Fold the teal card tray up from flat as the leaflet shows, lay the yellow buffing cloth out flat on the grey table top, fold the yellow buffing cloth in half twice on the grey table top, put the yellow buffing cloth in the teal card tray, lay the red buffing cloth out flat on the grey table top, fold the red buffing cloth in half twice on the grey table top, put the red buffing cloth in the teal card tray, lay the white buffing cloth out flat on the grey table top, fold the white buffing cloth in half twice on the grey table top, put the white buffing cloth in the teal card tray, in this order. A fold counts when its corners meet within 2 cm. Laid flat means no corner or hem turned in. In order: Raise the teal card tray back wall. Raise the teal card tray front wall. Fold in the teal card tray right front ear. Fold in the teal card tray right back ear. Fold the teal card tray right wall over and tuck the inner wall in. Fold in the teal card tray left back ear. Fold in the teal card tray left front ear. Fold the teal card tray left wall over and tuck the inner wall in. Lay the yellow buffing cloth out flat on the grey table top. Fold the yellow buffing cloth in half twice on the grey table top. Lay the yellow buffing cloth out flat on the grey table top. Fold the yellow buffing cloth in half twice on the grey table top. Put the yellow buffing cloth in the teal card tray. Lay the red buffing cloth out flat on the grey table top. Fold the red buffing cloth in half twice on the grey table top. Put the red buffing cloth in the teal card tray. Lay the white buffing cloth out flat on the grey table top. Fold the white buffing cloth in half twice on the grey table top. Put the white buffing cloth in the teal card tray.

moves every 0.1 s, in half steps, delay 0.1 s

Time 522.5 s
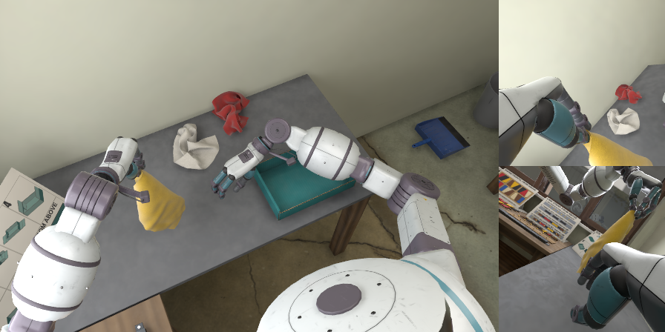C559 R467791403461588474426453451042t521526653i530589655m506589654e604768384 L412725388499595531502531405000t520456655i532441654m506440654e369729251

hold
hold
hold
hold
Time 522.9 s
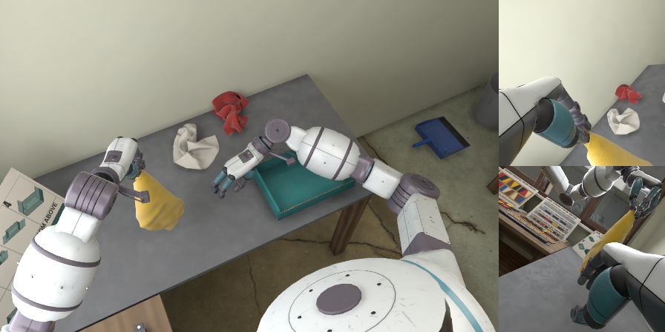C559 R467791403461588474426453451042t521526653i530589655m506589654e604768384 L412725388499595531502531405000t520456655i532441654m506440654e369729251

hold
hold
hold
hold
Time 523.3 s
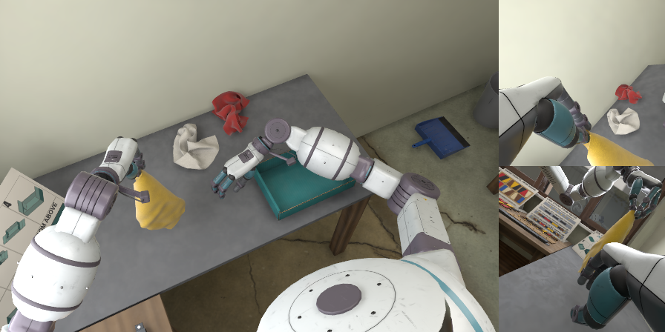C559 R467791403461588474426453451042t521526653i530589655m506589654e604768384 L412725388499595531502531405000t520456655i532441654m506440654e369729251

hold
hold
hold
R505496498500502500500 L499500502501504503500
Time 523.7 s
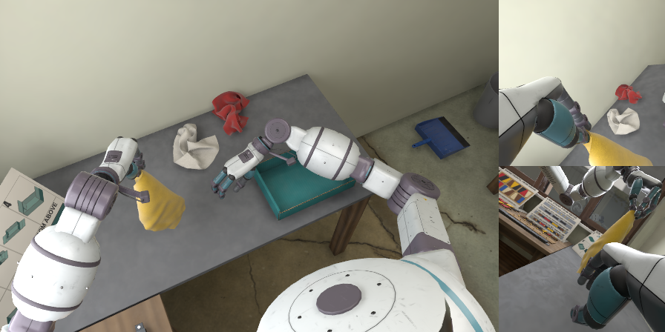C559 R467791403461588474426453451042t521527653i530589655m506589654e604768384 L412725388499595531502531405000t520456655i532441654m506440654e369729251

R514492499500506500500 L497500505502510505500
R524488497499510502500 L495500509501518510500
R530486498499514502500 L494500511502524513500
R533484498499514502500e554484488 L493500512502526513500
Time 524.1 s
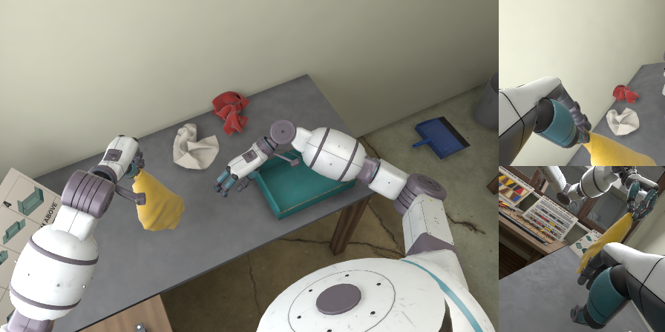C559 R472788403459588477423453457042t521526653i530589655m506589654e611767382 L411725389497595532488532406000t520456655i532441654m506440654e369728251

R533484498499514502500 L494500511501526514500
R533484498499514502500 L493500510501526514500i497515493
R533484498499514502500 L494502511502526513500
R532484499499514502500 L493500512502524513500
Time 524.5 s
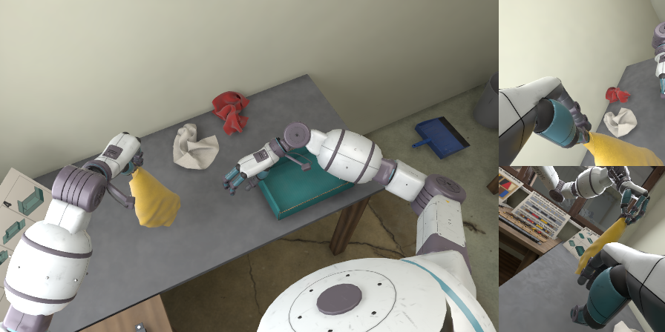C559 R478785403456588481420452464042t521526653i530589655m506589654e620765380 L410725391493594534470530410000t520456655i532441653m506440654e369727252

R530484500499514502500 L493500512502524513500e500490509
R519492499e523508483
Re497534480 L496498503501506503500
R499502497500500500500e479550475
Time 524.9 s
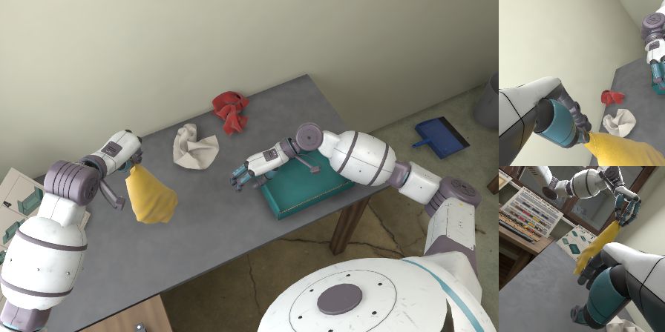C559 R483783403454587484418451470042t521526653i530589655m506589654e628763377 L409725393492593536456529415000t520456655i532442653m506440654e369726253

Re476550473
Re473550474
R509498500500504500500e490534476 L499502502500506504500
R522490498500510500500 L497500505501516510500
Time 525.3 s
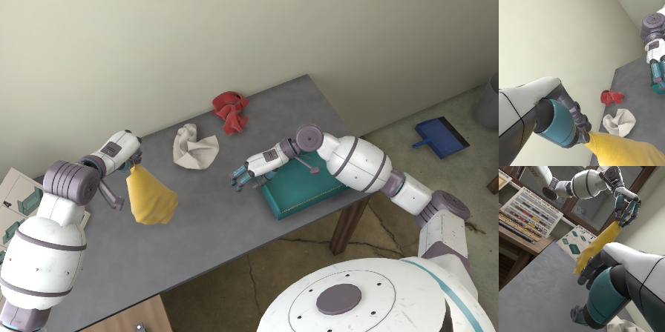C559 R483783403454587484418451471042t521526653i530589655m506589654e624773371 L409725394492593536455529415000t520456655i532442653m506440654e369726254

R530486498500514500500 L495500509500524512500
R531486497499514502500 L495500509501526514500
R533486498499514502500 L494500511501526514500
R532484499500514500500 L493502512501526514500
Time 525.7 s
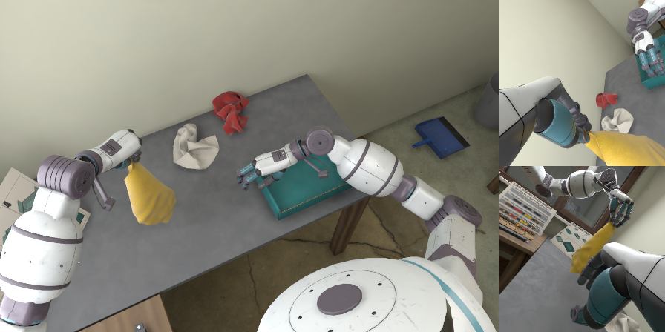C559 R489780402452587488416451479042t521526653i530589655m506589654e630773367 L408725395489591539439525425000t520456655i532442653m506440654e370726256

R532484499500514500500 L492500511502526513500
R531484497499514502500 L492498511502524513500
R530486498501514503500 L493500510502526513500
R530488498501514503500 L491500509503526511500
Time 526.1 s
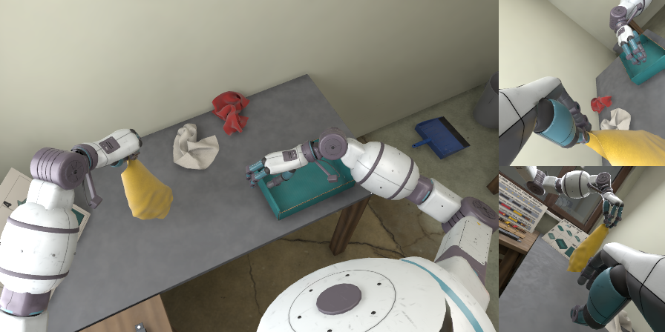C559 R495776402451587493414450488042t521526653i530589655m506589654e640769363 L406725398488590543424520438000t519456655i532442653m506440654e371726260

R528492499499514502500 L489500508506526510500
R526494498499512502500 L492500507507526508500
R526494498501512503500 L492502507508526507500
R526496498501512503500 L490502506508528507500e504502514
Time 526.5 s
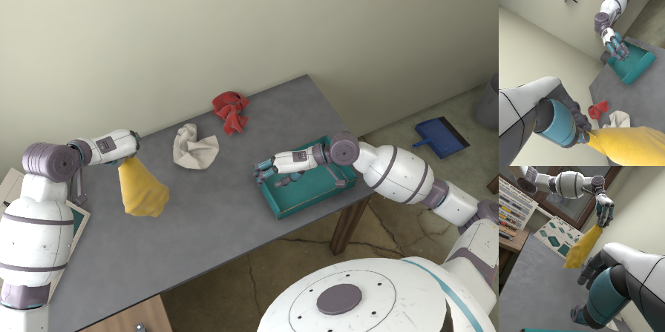C559 R502775402449586499414449498042t521526653i530589655m506589654e651763358 L404725400492586550411517457000t519455655i532442653m506440654e372728264

R526496498501512503500 L490502506508528507500
R524496497501514503500 L490500506508526507500
R524496497500514504500 L492502507506526506500
R523496499501512503500 L492502507507528508500
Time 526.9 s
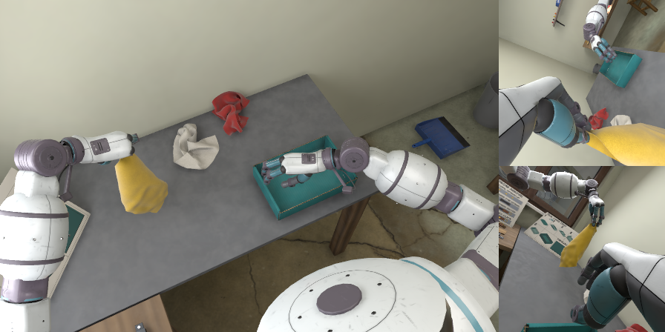C559 R506774402447585504415447505042t521526653i530589655m506589654e657760354 L402725401498583556404515474000t519455655i532442653m506440654e373729267

R524496497499512502500 L492502507507528508500
R523496499501512503500 L490500506508526507500
R523496499501512503500e534468480 L488500505508526507500
R523496499501514503500 L492502507507526508500
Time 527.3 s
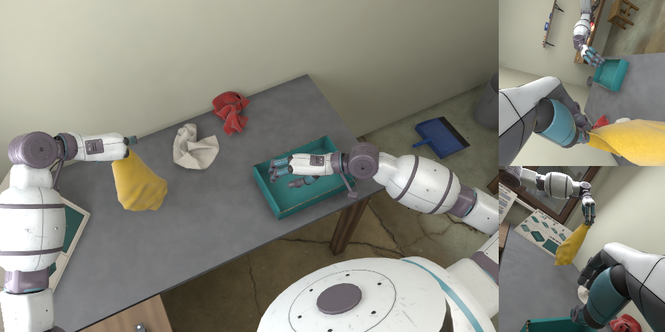C559 R511773402446584508417445512042t521526653i530589655m506589654e663755350 L401725403506580560401511495000t519455655i532443653m506440654e375729272

R524494497501514503500 L493500510507526508500
R526494498501512503500 L491502509507528508500
R526494498501512503500 L492502507508528507500
R524494497499512502500e522492471 L490502506506526506500
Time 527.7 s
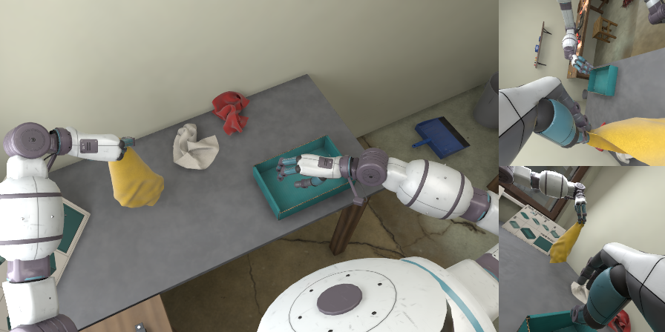C559 R517771402446583514420444520042t521526653i530589655m506589654e670749345 L399726404514576563401505516000t519455655i532443653m506440654e377729278

R520494497499512502500 L492500507505522507500
R516496500501510503500 L492500507503518506500e505484521
R512500499e507506483 L495500504503512504500
hold
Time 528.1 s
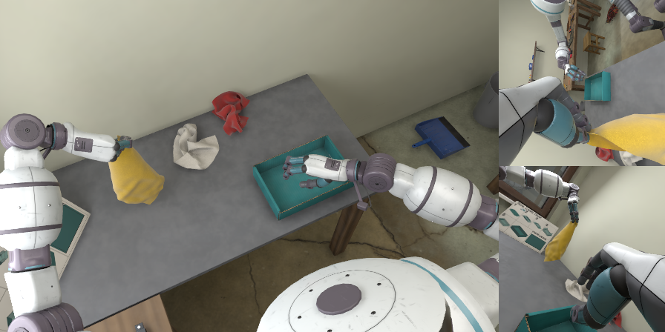C559 R521770402445582518423442526042t521526653i530589655m506589654e673749339 L398726406521574563405501531000t519455655i532443653m506440654e379727283

hold
hold
hold
hold
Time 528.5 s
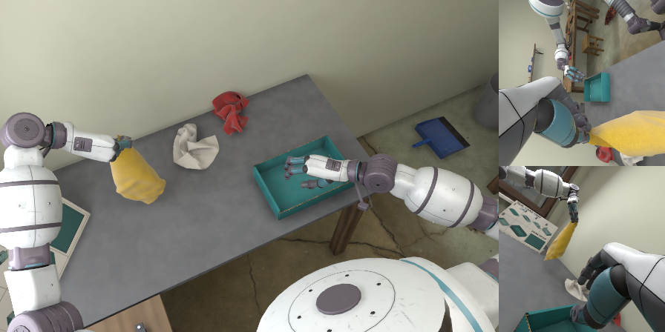C559 R521770402445582518423442526042t521526653i530589655m506589654e674749338 L398726406522574563405500532000t519455655i532443653m506440654e379726284

hold
hold
hold
hold
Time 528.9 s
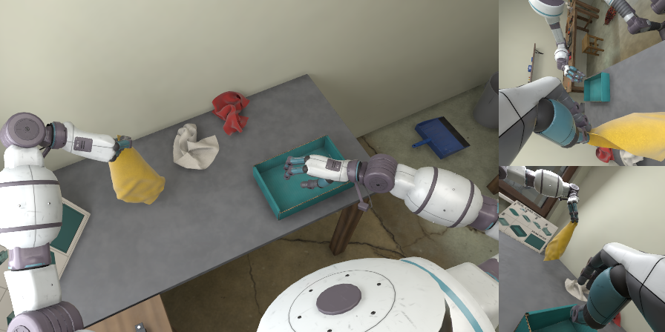C559 R521770402445582518423442526042t521526653i530589655m506589654e674749338 L398726406521574563405500532000t519455655i532443653m506440654e379726284

hold
hold
hold
hold
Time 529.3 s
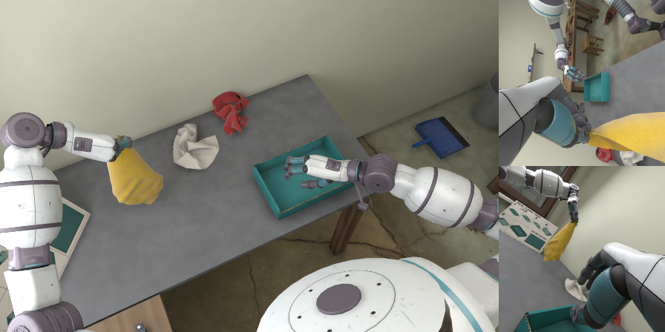C559 R521770402445582518423442526042t521526653i530589655m506589654e674749338 L398726406521574563405500532000t519455655i532443653m506439654e379726284

hold
hold
hold
hold
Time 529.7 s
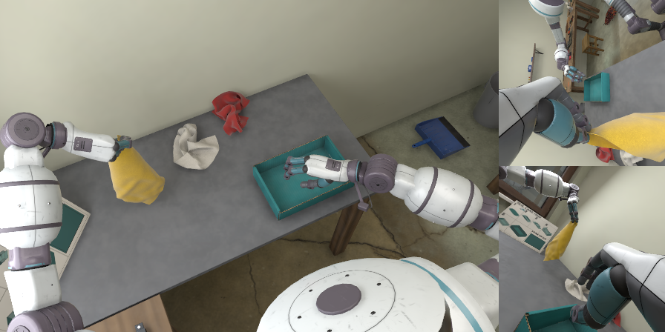C559 R521770402445582518423442526042t521526653i530589655m506589654e674749338 L398726406521574563405500532000t519455655i532443653m506439654e379726284

hold
hold
hold
hold
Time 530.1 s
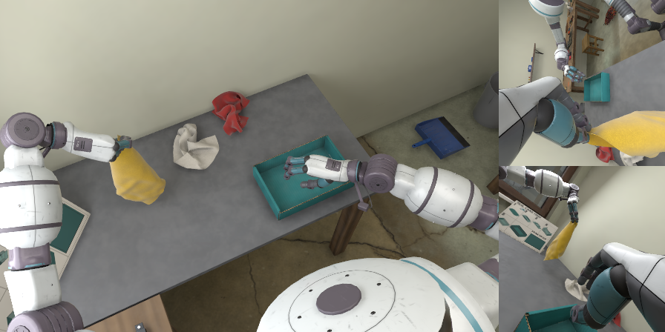C559 R521770402445582518423442526042t521526653i530589655m506589654e674749338 L398726406521574563405500532000t519455655i532443653m506439654e379726284

hold
hold
hold
hold
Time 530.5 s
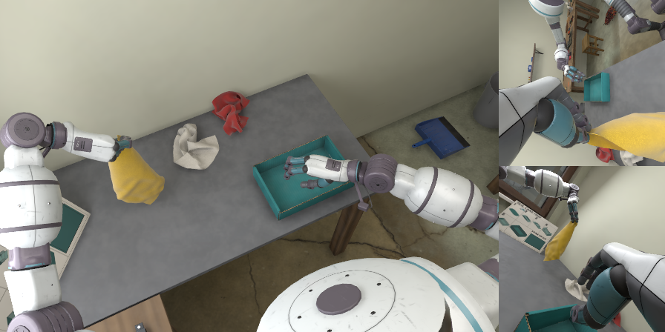C559 R521770402445582518422442526042t521526653i530589655m506589654e674749338 L398726406521574563405500532000t519455655i532443653m506439654e379726284

hold
hold
hold
hold
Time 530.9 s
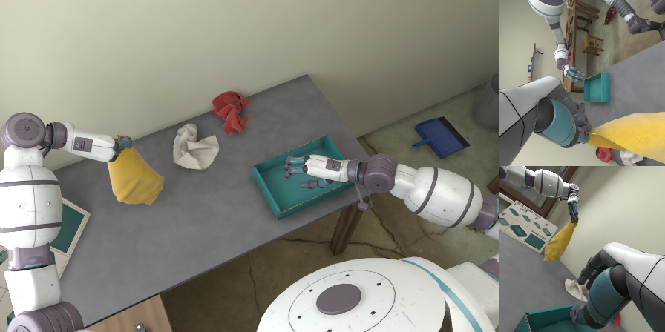C559 R521770402445582518423442526042t521526653i530589655m506589654e674749338 L398726406521574563405500532000t519455655i532443653m506439654e379726284

hold
hold
hold
hold
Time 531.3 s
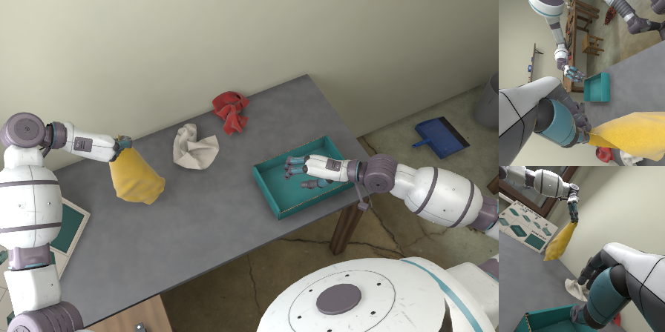C559 R521770402445582518422442526042t521526653i530589655m506589654e674749338 L398726406521574563405500532000t519455655i532443653m506439654e379726284

L503514499501500503500
L506530497
L515542494502500505500
L523544492503500506500
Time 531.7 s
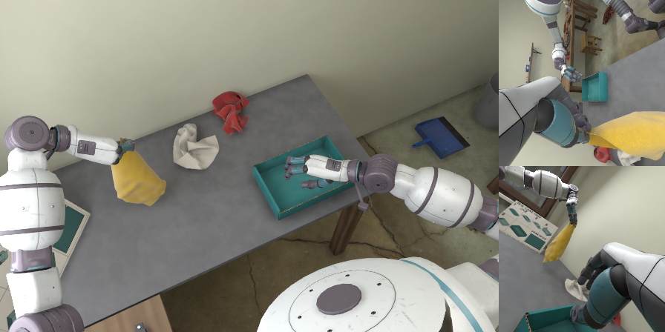C559 R521770402445582518423442526042t521526653i530589655m506589654e674749338 L399730405520574564405499532000t519455655i532443653m506439654e379728283

L543536484503500506500
L557522479502500505500e493518471
L565510476502500505500
L567510477502502505500
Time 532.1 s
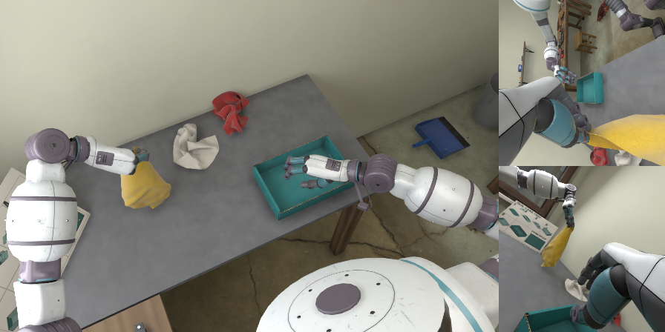C559 R521770402445582518423442526042t521526653i530589655m506589654e674749338 L408736402516574565405493531000t519455655i532443653m506439654e378733278

L567514477503502504500
L567516477501502503500
L562526479500500504500
L558534481502500505500e501516482
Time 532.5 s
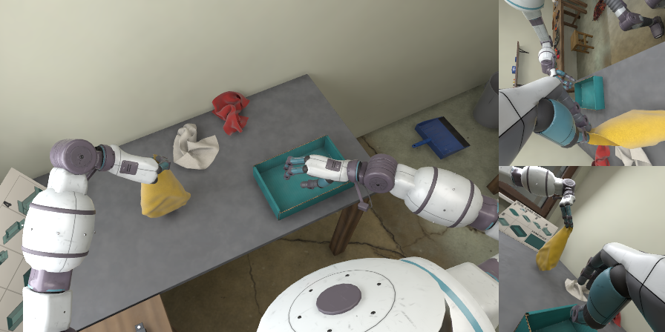C559 R521770402445582518423442526042t521526653i530589655m506589654e674749338 L422739397514574566406489532000t519455655i532443653m506439654e377737273

L553542481503500504500
L551546482503502504500
L549548481502502505500
L548548483502500505500
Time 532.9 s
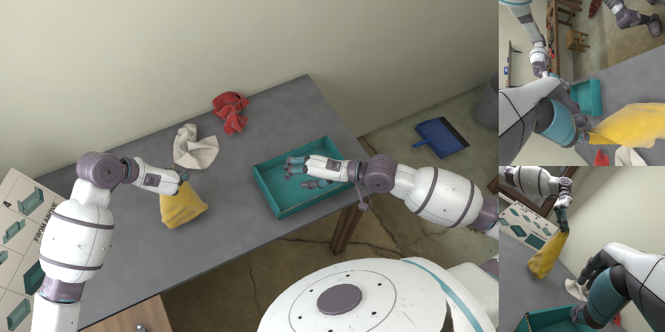C559 R521770401445582518423442526042t521526653i530589655m506589654e674749338 L433748393511574567406485531000t519455655i532443653m506439654e378741270

L550546484502500505500
L550548484502502505500e504520489
L551548482502502505500
L549550481503500504500
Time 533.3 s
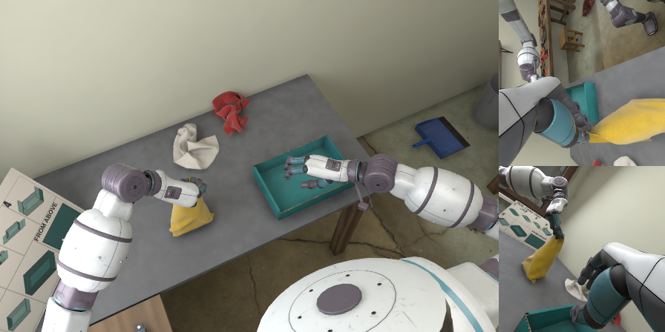C559 R521770402445582518423442526042t521526653i530589655m506589654e674749338 L443758390507573568407480531000t519455655i532443653m506439654e379746267

L551548482503500504500
L552546485502500505500
L543538487
L532528492501500503500
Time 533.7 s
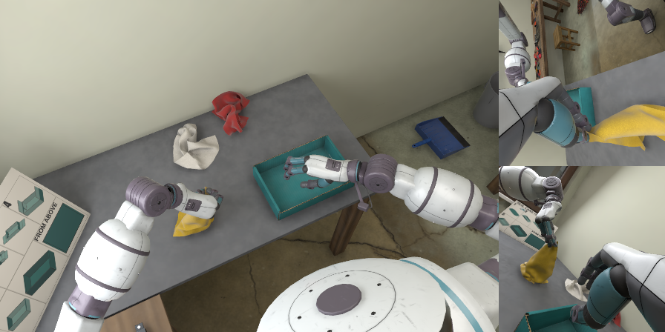C559 R521770402445582518422442526042t521526653i530589655m506589654e674749338 L454768386504572569408476531000t519455655i532443653m506439654e380751266

L515514494
hold
hold
hold
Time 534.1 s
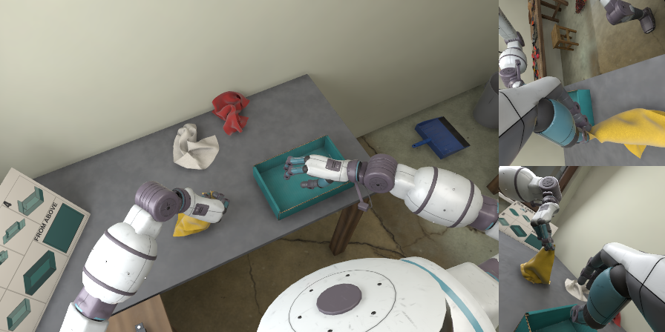C559 R521770402445582518423442526042t521526653i530589655m506589654e674749338 L457771385504572569408476531000t519455655i532443653m506439654e381753265

hold
hold
hold
hold
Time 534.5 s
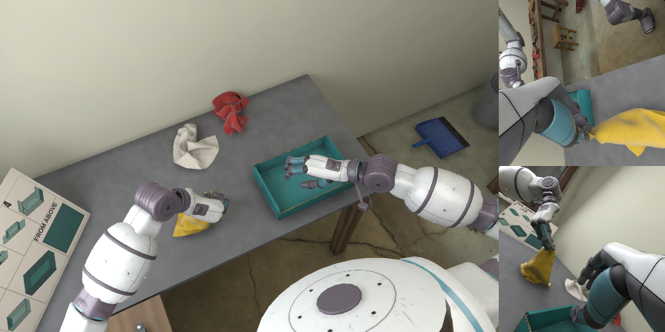C559 R521770402445582518423442526042t521526653i530589655m506589654e674749338 L457771385504572569408476531000t519455655i532443653m506439654e381753265

hold
hold
hold
hold
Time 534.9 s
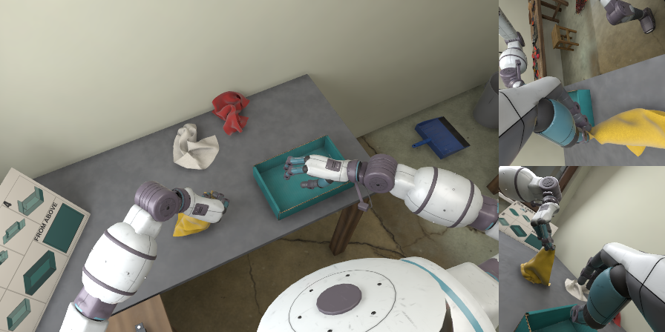C559 R521770402445582518423442526042t521526653i530589655m506589654e674749338 L457771385504572569408476531000t519455655i532443653m506439654e381753265

hold
hold
hold
hold
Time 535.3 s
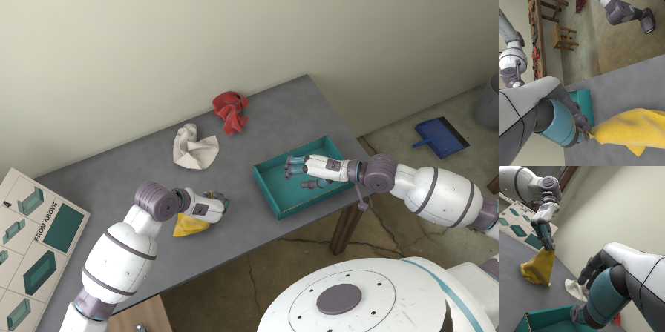C559 R521770402445582518423442526042t521526653i530589655m506589654e674749338 L457771385504572569408476531000t519455655i532443653m506439654e381753265

hold
hold
hold
hold
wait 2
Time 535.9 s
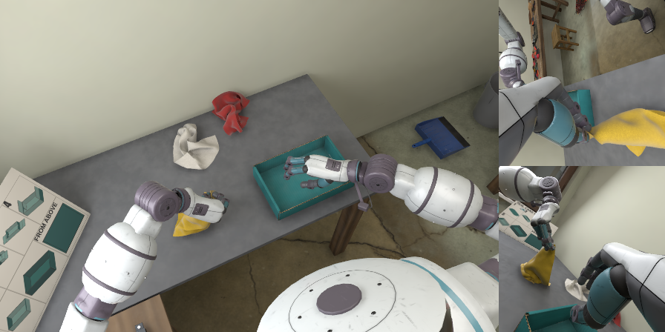C559 R521770402445582518423442526042t521526653i530589655m506589654e674749338 L457771385504572569408476531000t519455655i532443653m506439654e381753265

hold
hold
hold
hold
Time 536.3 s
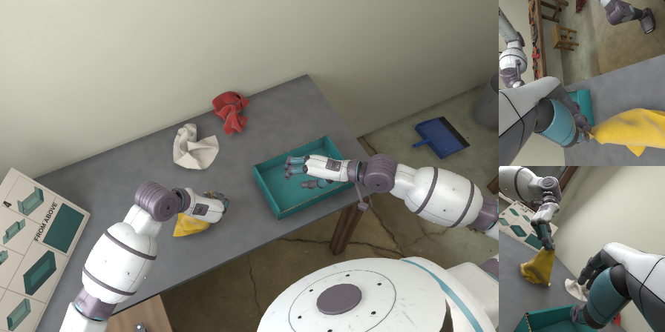C559 R521770402445582518423442526042t521526653i530589655m506589654e674749338 L457771385504572569408476531000t519455655i532443653m506439654e381753265

hold
hold
hold
hold
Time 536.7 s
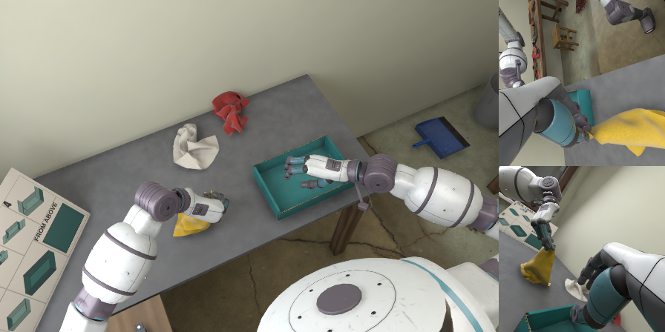C559 R521770402445582518423442526042t521526653i530589655m506589654e674749338 L457771385504572569408476531000t519455655i532443653m506439654e381753265

hold
hold
hold
hold
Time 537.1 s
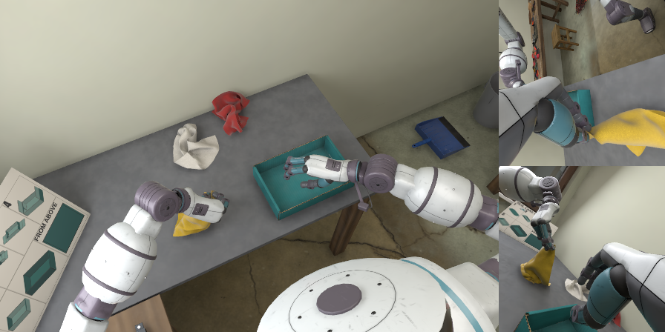C559 R521770402445582518423442526042t521526653i530589655m506589654e674749338 L457771385504572569408476531000t519455655i532443653m506439654e381753265

hold
hold
hold
hold
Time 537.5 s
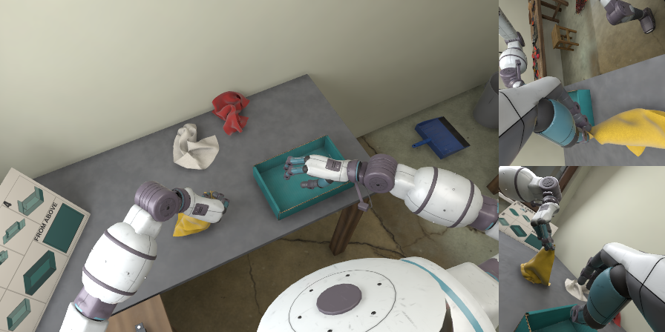C559 R521770402445582518423442526042t521526653i530589655m506589654e674749338 L457771385504572569408476531000t519455655i532443653m506439654e381753265

hold
hold
hold
hold
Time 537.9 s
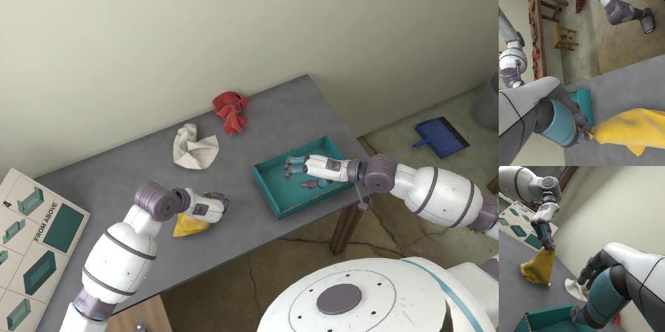C559 R521770402445582518423442526042t521526653i530589655m506589654e674749338 L457771385504572569408476531000t519455655i532443653m506439654e381753265

hold
hold
hold
hold
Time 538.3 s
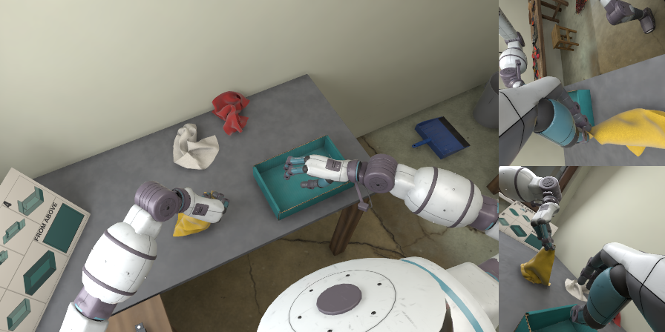C559 R521770402445582518423442526042t521526653i530589655m506589654e674749338 L457771385504572569408476531000t519455655i532443653m506439654e381753265

hold
hold
hold
hold
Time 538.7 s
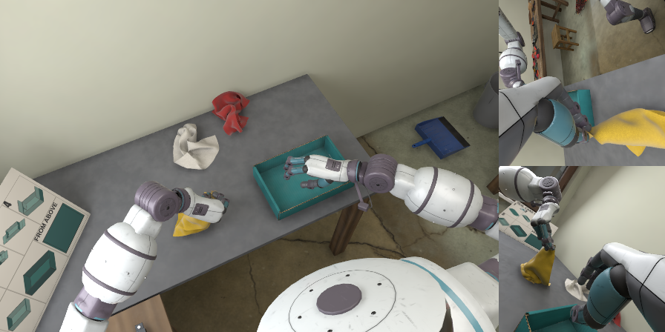C559 R521770402445582518423442526042t521526653i530589655m506589654e674749338 L457771385504572569408476531000t519455655i532443653m506439654e381753265

hold
hold
hold
hold
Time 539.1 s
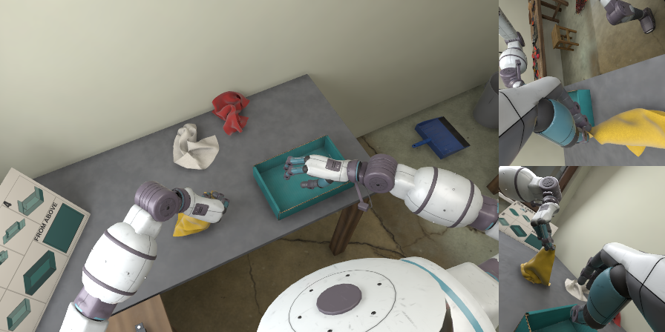C559 R521770402445582518423442526042t521526653i530589655m506589654e674749338 L457771385504572569408476531000t519455655i532443653m506439654e381753265

hold
hold
hold
hold
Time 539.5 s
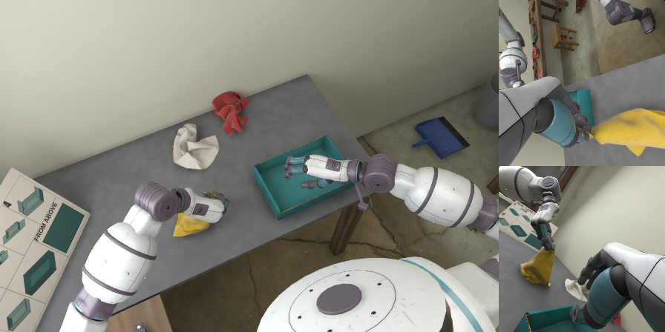C559 R521770402445582518423442526042t521526653i530589655m506589654e674749338 L457771385504572569408476531000t519455655i532443653m506439654e381753265

hold
hold
hold
hold
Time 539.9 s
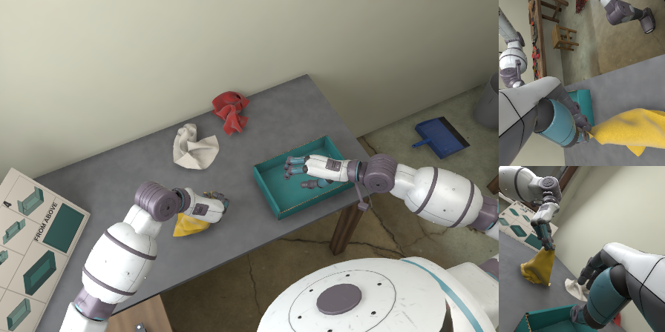C559 R521770402445582518423442526042t521526653i530589655m506589654e674749338 L457771385504572569408476531000t519455655i532443653m506439654e381753265

hold
hold
hold
hold
